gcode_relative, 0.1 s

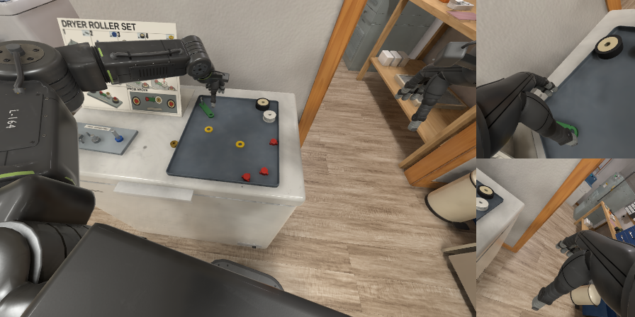R 499 -212 1092, 0 0 -100, 100 0 0, 81, tips 13 -10 103, 18 89 104, 3 89 105, -11 90 102, -24 88 86. L 629 260 935, -1 1 -100, -100 -6 1, 76, tips 12 5 104, 20 -83 105, 5 -84 106, -8 -34 56, -18 -33 50. Base. Camera 124 22 1318, 56 18 -81, 30 -95 0

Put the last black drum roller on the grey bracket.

T2 G91 G1 X16.9 Y-24.7 Z-4.1 A0.0 B0.0 C-0.8 S75.7
